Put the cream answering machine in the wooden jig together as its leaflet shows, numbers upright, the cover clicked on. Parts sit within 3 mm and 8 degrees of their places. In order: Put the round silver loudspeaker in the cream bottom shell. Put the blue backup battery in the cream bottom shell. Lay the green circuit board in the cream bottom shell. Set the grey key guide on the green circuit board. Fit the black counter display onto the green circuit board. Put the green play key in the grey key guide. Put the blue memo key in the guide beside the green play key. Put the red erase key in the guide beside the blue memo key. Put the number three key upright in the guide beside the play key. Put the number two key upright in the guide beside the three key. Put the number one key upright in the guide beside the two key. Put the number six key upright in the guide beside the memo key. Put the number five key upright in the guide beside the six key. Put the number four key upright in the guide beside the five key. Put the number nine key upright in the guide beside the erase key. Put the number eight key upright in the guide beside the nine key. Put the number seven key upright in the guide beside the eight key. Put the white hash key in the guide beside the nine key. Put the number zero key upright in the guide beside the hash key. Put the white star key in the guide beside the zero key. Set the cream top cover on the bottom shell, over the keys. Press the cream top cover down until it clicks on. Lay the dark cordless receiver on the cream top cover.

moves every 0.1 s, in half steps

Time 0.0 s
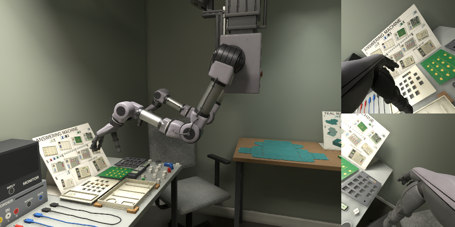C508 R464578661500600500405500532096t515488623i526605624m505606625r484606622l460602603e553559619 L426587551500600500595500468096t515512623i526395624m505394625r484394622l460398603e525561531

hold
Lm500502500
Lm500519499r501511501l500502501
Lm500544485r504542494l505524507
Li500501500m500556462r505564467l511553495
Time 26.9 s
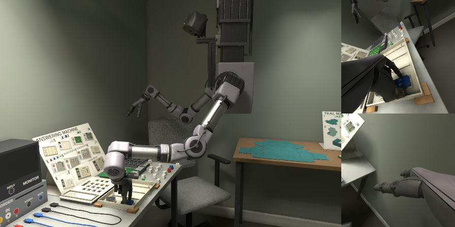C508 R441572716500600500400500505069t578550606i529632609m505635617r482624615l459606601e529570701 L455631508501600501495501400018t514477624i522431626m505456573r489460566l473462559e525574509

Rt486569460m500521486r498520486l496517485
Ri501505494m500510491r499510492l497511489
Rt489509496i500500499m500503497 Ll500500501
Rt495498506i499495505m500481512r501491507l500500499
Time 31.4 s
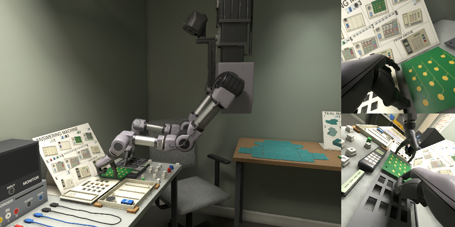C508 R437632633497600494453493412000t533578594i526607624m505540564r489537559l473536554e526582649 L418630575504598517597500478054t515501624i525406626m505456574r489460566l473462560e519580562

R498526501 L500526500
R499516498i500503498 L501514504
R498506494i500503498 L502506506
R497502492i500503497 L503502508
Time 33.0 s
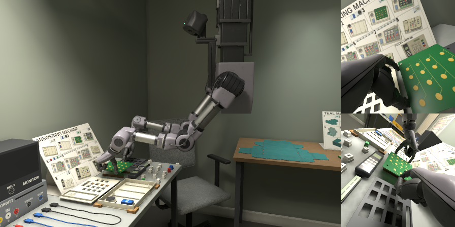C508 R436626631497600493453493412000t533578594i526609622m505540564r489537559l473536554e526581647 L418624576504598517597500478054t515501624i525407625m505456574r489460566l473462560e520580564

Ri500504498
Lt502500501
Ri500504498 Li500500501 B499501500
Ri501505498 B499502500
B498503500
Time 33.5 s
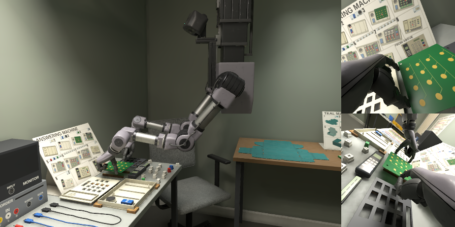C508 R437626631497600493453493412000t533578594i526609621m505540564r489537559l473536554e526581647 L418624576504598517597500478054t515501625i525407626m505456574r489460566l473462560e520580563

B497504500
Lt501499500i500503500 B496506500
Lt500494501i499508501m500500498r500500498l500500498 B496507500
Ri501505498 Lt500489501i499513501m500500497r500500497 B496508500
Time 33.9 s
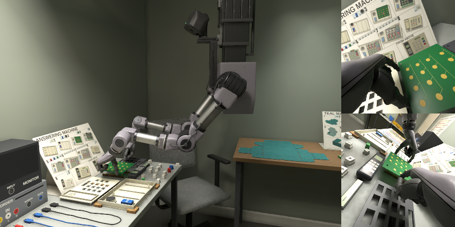C508 R438626628497600493453493412000t533578594i526609621m505540564r489537559l473536554e528581645 L420624573504598517597500478050t515499625i524411626m505456573r489460565l473462559e521580561

Ri501506498 Li499510501m500500497l500500497 B495508500
L501500502t501496500i500504500m500500497r500500497 B495509500
Lt500509499i501488499m500500503r500500503l500500502 B495509500
Li501486498 B494509500
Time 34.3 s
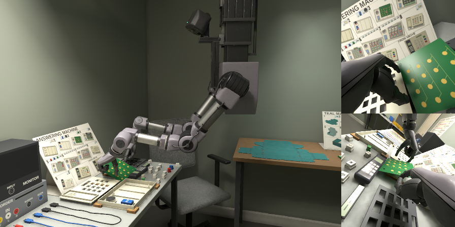C508 R440626624497600493453493412000t533578594i527612621m505540564r489537559l473536554e530581641 L422624570504598517598500478047t515496626i524411626m505457572r489460564l473462558e523580557

Lt500508499i502487498 B494508500
Li501493498 B495508500
Ri500501499 B496508500
Li500499500 B496507500
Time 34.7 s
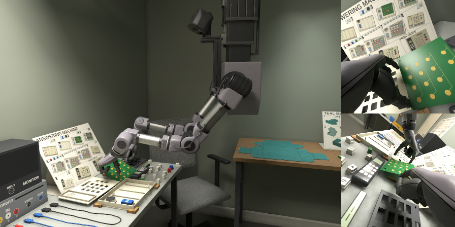C508 R442626621497600493453492412000t533578594i527613620m505540564r489537559l473536554e532581637 L424624566504598517598500478057t515501625i525401624m505456574r489460566l473462559e525580554

Ri500499500 Li500502501 B496506500
Li500505501 B497505500
Ri500498501 Li500505501 B498503500
Ri500498501 Li500504501
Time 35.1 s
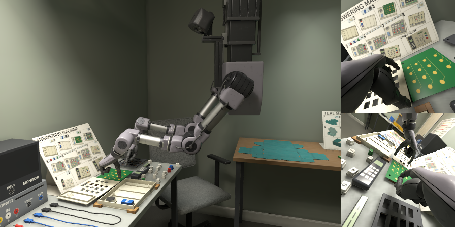C508 R443626619497600493453493412000t533578594i527612620m505540564r489537559l473536554e533581635 L425624564504598517597500478055t515501625i525405625m505456574r489460566l473462559e526580551

Ri500498501 B499502500
Li500501500 B496507500
B489517500
B482529501
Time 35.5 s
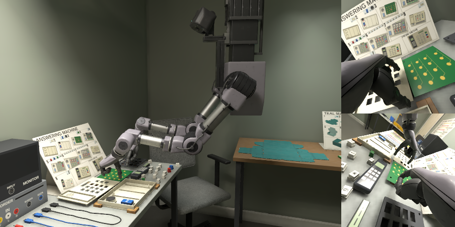C508 R445626615497600494453493412000t533578594i526610621m505540564r489537559l473536554e535581632 L427624560504598517597500478054t515501625i525407626m505456574r489460566l473462559e528580548

B475541501
B471548500
B468552500
B468552500
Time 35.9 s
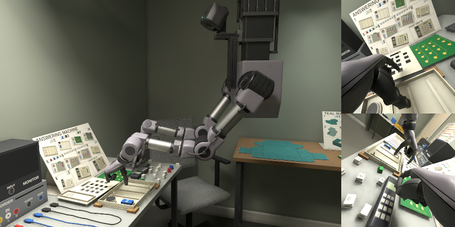C508 R457626592497600493453493412000t533578594i526610621m505540564r489537559l473536554e545581612 L439624538504598517598500478054t515501625i525407626m505456574r489460566l473462559e539580528

B470548501
B474542501
B479534500
B486523500
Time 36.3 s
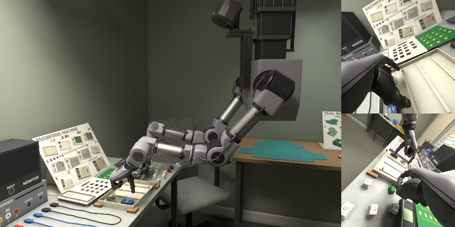C508 R467626574497600493453493412000t533578594i526610621m505540564r489537559l473536554e556581593 L449624520504598517598500478054t515501625i525407626m505456574r489460566l473462559e550580509

hold
hold
hold
hold
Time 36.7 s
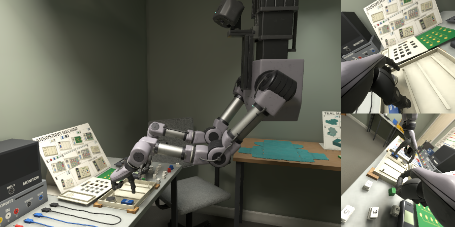C508 R467626574497600493453493412000t533578594i526610621m505540564r489537559l473536554e557581590 L449624520504598517598500478054t515501625i525407626m505456574r489460566l473462559e551580507

hold
hold
hold
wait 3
B500499500
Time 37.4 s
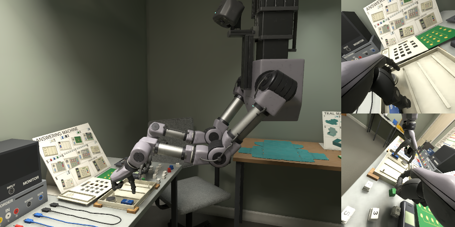C508 R467626574497600493453493412000t533578594i526610621m505540564r489537559l473536554e557581590 L449624519504598517598500478054t515501625i525407626m505456574r489460566l473462559e551580507

B502494500
B505484500
B508471500
B511460500
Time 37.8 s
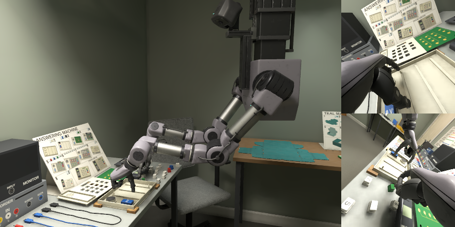C508 R466626580497600493453493412000t533578594i526610621m505540564r489537559l473536554e556581596 L448624525504598517598500478054t515501625i525407626m505456574r489460566l473462559e549580513

B514450501
B516444501
B517440500
B518438500
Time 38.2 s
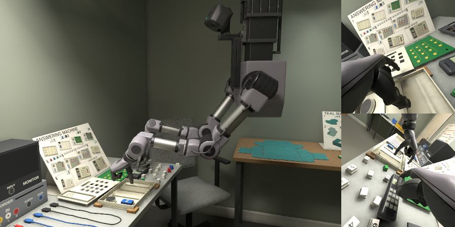C508 R460626603497600493453493412000t533578594i526610621m505540564r489537559l473536554e550581620 L442624549504598517598500478054t515501625i525407626m505456574r489460566l473462559e544580536

B518437501
B517440501
B516444500
B514451500
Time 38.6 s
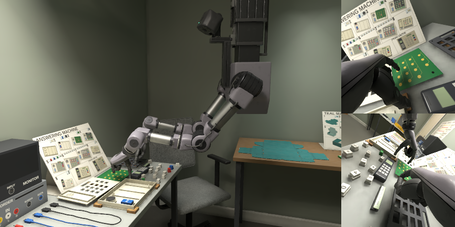C508 R454626630497600493453493412000t533578594i526610621m505540564r489537559l473536554e544581646 L436624575504598517598500478054t515501625i525407626m505456574r489460566l473462559e538580562

B512459500
B509470500
B505482500
hold
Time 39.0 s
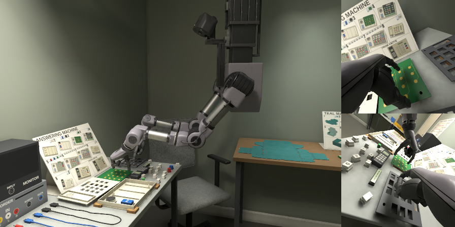C508 R451626644497600493453493412000t533578594i526610621m505540564r489537559l473536554e540581660 L433624589504598517598500478054t515501625i525407626m505456574r489460566l473462559e535580577

hold
hold
hold
hold
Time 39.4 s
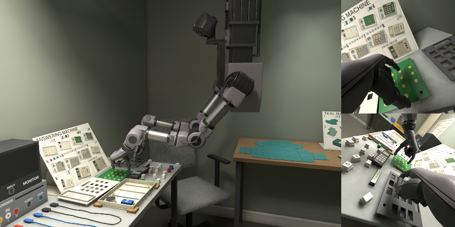C508 R451626643497600493453493412000t533578594i526610621m505540564r489537559l473536554e540581660 L433624588504598517598500478054t515501625i525407626m505456574r489460566l473462559e535580576

hold
hold
hold
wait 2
L480510497
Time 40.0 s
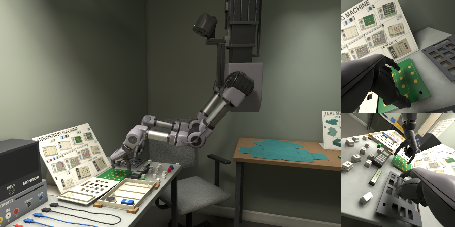C508 R451626643497600493453493412000t533578594i526610621m505540564r489537559l473536554e540581660 L433625589504598517598500478054t515501625i525407626m505456574r489460566l473462559e535580577

L459520493
L456522490
L468524494
L484522497
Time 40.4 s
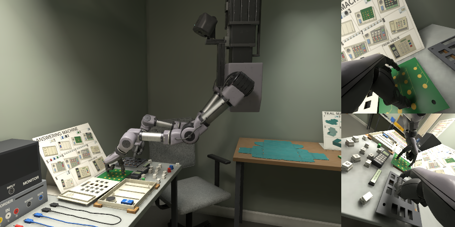C508 R451626643497600493453493412000t533578594i526610621m505540564r489537559l473536554e540581660 L425630587505598517598499478054t515501625i525407626m505456574r489460566l473462559e526573574

L494516500
L500508506
L507508513
L509508518t500496500
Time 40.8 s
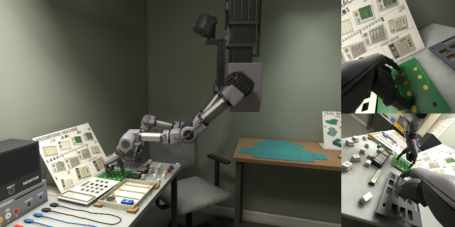C508 R451626643497600493453493412000t533578594i526610621m505540564r489537559l473536554e540581660 L424630588504598517598499478057t514503624i525407626m505456574r489460566l473462559e525572574

L509508520t501496500
L509508520t501495500
L509506520
L509506520t502495501
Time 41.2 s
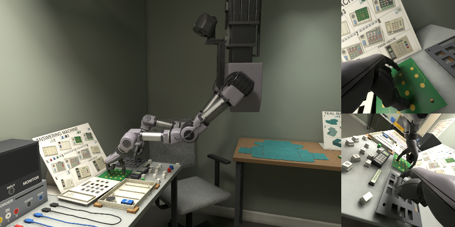C508 R451626643497600493453493412000t533578594i526610621m505540564r489537559l473536554e540581660 L425630592505598517598499478055t513501624i525406626m505456574r489460566l473462559e526572577

L509508520
L509508520
R499500498 L509504520t503497501
R490504489 L507490513t503497501
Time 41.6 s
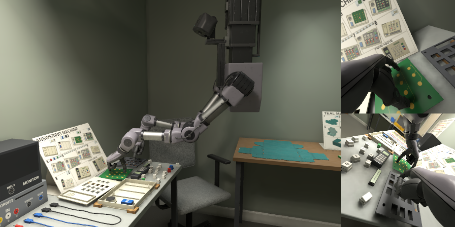C508 R450626643497600493453493412000t533578594i526610621m505540564r489537559l473536554e540581660 L426630595505598517598499478053t515499625i525406626m505456574r489460566l473462559e527573579

R477506478 L501476497
R470504470498502501500 L488474466503500501500t500501500
R470504470 L480486439t499502499
R473506471 L475496424504502499500t499503499
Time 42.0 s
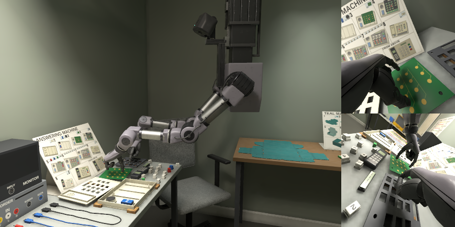C508 R445627637497600493453492412000t533578594i526610621m505540564r489537559l473536554e535577658 L424626587504598518598500478053t516499625i525406626m505456574r489460566l473462559e526573575

R475504473 L473500425
R474504473 L477498436
R477504476501502502500 L485500450502500499500
R487502488 L493500475
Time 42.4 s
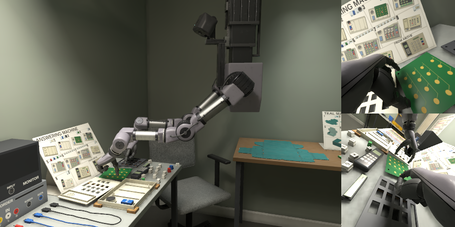C508 R439628632496600493452492413000t533578594i526610621m505540564r489537559l473536554e530571656 L419626574505598520597499477054t515501624i525406626m505456574r489460566l473462559e520568566

L497500491
hold
hold
hold
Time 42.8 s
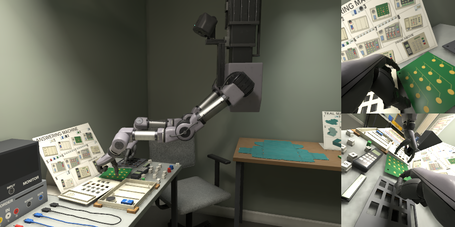C508 R439628632496600493452492413000t533578594i526610621m505540564r489537559l473536554e530571655 L419626574505598520597499477054t515501624i525406626m505456574r489460566l473462559e519567565

hold
hold
L504502524501500496500
L506504547499500492500
L508506563499500490500
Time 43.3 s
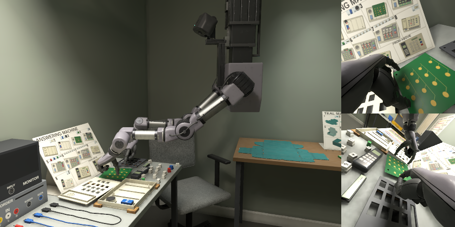C508 R439628632496600493452492413000t533578594i526610621m505540564r489537559l473536554e530571655 L420626579508598520597497477054t515501624i525406626m505456574r489460566l473462559e519566568

L509506561497500491500
L507512544498500494500
L504518522499500496500
L500518506
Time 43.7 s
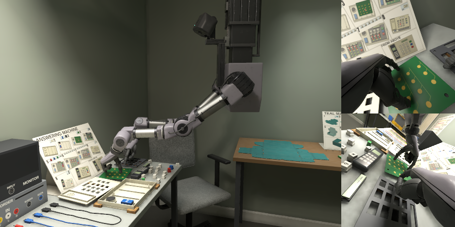C508 R439628632496600493452492413000t533578594i526610621m505540564r489537559l473536554e530571655 L422629588513597519597491477054t515501624i525406626m505456574r489460566l473462559e517563573

L499510503
L505510507
L508510512
L510510518i500497500
